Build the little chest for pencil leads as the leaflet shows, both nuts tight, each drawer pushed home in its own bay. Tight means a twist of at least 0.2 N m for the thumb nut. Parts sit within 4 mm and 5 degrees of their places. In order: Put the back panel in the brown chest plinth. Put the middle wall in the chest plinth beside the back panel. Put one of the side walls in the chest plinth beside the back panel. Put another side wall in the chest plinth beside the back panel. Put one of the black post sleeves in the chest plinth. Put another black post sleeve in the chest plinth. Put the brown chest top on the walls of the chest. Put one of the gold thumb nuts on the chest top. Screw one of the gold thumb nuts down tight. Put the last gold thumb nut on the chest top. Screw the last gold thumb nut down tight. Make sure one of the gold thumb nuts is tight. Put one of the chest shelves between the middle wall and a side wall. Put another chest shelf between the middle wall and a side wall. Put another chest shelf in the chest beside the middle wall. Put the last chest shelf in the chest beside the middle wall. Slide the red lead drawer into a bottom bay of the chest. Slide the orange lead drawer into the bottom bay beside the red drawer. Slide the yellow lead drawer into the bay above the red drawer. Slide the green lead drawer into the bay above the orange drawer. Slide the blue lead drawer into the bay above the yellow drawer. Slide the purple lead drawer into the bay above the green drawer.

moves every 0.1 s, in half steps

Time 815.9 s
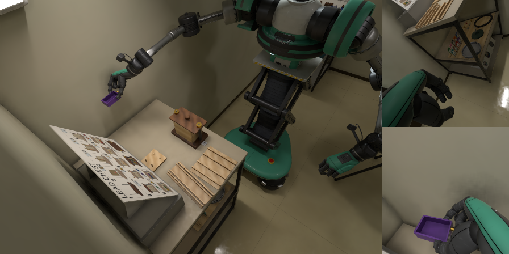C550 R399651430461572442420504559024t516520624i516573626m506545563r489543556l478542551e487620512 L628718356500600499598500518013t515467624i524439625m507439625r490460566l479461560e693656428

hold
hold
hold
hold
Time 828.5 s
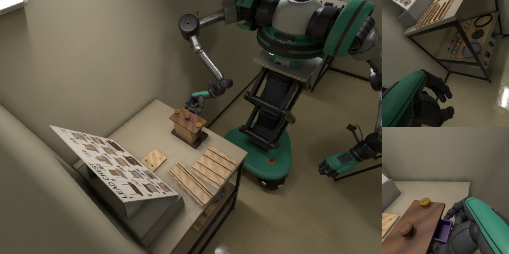C550 R483690429455569444425504566030t515515624i515578625m506543572r490540562l478540556e488619502 L628718356500600499598500518013t515467624i524439625m507439625r490460566l479461560e693656428

R505498505m500501503r500500502
R509498511l500499502
R512496515502500498500r500500502l500500502
R514498516505500495500r500500502
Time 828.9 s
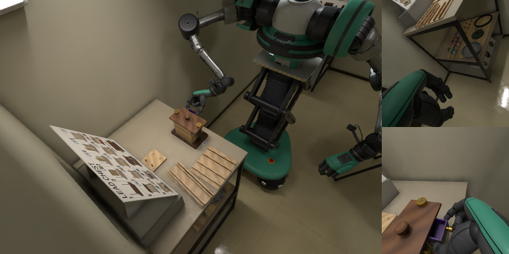C550 R486689432456570445425504566030t515515624i515578625m506543574r490540564l478538559e487619504 L628718356500600499598500518013t515467624i524439625m507439625r490460566l479461560e693656428

R514498516509500495500
R514498516515500492500
R510500517517500490500
R508502515517500490500
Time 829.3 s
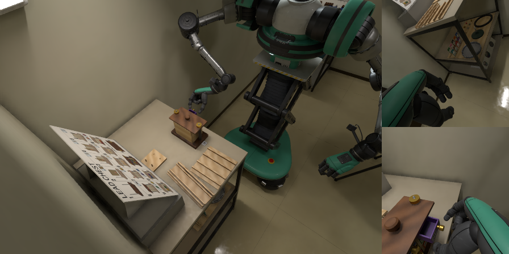C550 R488690436460579453425502566030t515515624i515578625m506543574r490540565l478539559e487618505 L628718356500600499598500518013t515467624i524439625m507439625r490460566l479461560e693656428

R506502515515500492500
R502502514511500493500
R499502512507500495500
R499500508506500497500
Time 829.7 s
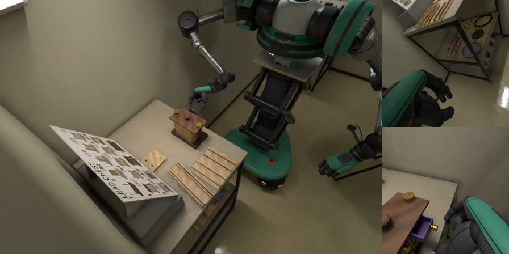C550 R489690439464584459425500566030t515515624i515578625m506543574r490540565l478539559e487617506 L628718356500600499598500518013t515467624i524439625m507439625r490460566l479461560e693656428

R500500504
R500500500
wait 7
Rt500505500i500495500
R500500500500500498500
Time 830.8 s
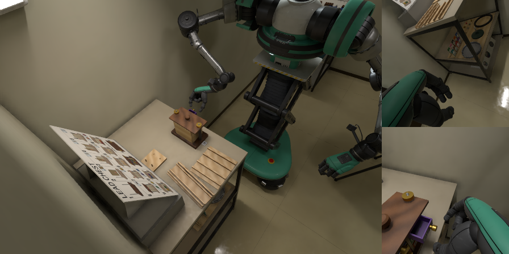C550 R489690439464584460425500566029t515516624i515577625m506543574r490540565l478539559e487617506 L628718356500600499598500518013t515467624i524439625m507439625r490460566l479461560e693656428

Rt500505500i500495500
R500500498t500504500i500495500
Rt500504500i500495500
Rt500504500i500495500
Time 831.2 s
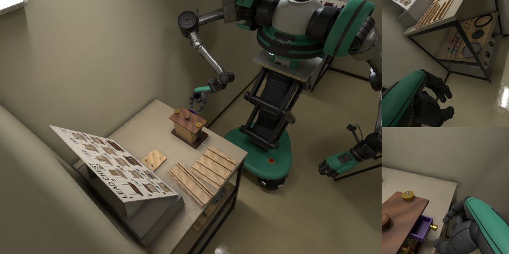C550 R489691439465584459425500566020t515522624i515571626m506543574r490540565l478539559e487617506 L628718356500600499598500518013t515467624i524439625m507439625r490460566l479461560e693656428

Rt500504500i500495500
Rt500504500i500495500
Rt500505500i500494500
Rt500505500i500494500
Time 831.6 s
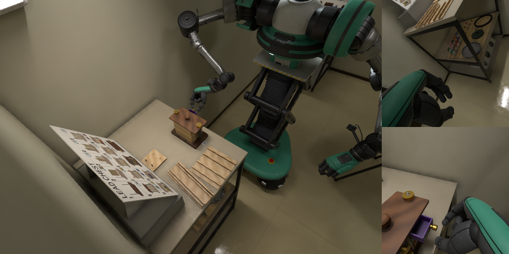C550 R489691439465584459425500566012t515527625i516565626m506543574r490540565l478539559e487617506 L628718356500600499598500518013t515467624i524439625m507439625r490460566l479461560e693656428

R500498498t500505500i500494500
R498498496t500505500i500494500
R493500493t500505500i501494500
R491500489t500505500
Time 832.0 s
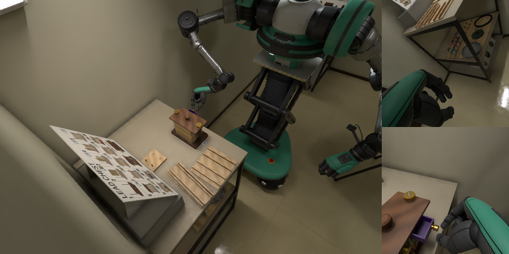C550 R488690438465584459425500566002t515533625i516557626m506543574r490540565l478539559e487617506 L628718356500600499598500518013t515467624i524439625m507439625r490460566l479461560e693656428

R490500487t500505500
R490500487t500504499i500496499
R491500489t500502500i499500500
R489500489i500501500
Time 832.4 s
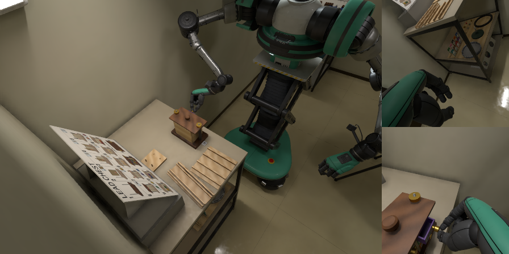C550 R486691435465584460425500566000t515538624i516554626m506543574r490540565l478539559e487617504 L628718356500600499598500518013t515467624i524439625m507439625r490460566l479461560e693656428

R488498487
R490498487
R490500487
R490500487
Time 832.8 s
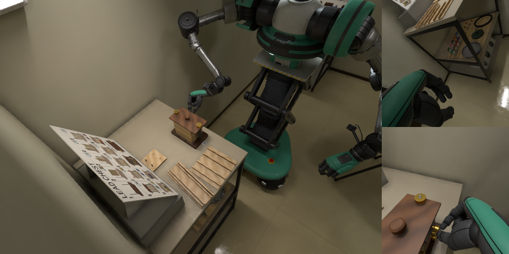C550 R484691432465584459425501566000t515538625i516556626m506543574r490540565l478539559e487617503 L628718356500600499598500518013t515467624i524439625m507439625r490460566l479461560e693656428

R491500491
R493498493
R495498495
hold
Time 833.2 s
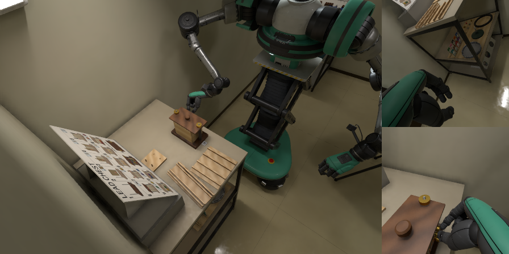C550 R482691431465584460425500566000t515538625i516556626m506543574r490540565l478539559e487616502 L628718356500600499598500518013t515467624i524439625m507439625r490460566l479461560e693656428

R498500498
hold
Ri500499500
Rt500501500
hold
Ri500498499
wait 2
R500500498t501501499
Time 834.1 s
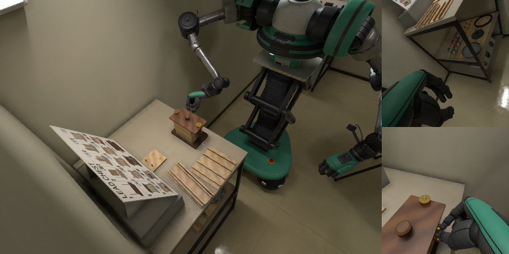C550 R482691431465584459425500566000t515538625i516556626m506543574r490540565l478539559e487616502 L628718356500600499598500518013t515467624i524439625m507439625r490460566l479461560e693656428

Rt501499499i500500499 Lt500503500i500497500m500497500
R505498505t501492499i499507499e500492498 Lt500508500i500491500m500491500
R514498514t501485499i498514499 Lt500514500i500486500m500486500
R525498525t500481500i498519500 Lt500517500i500483500m500483500
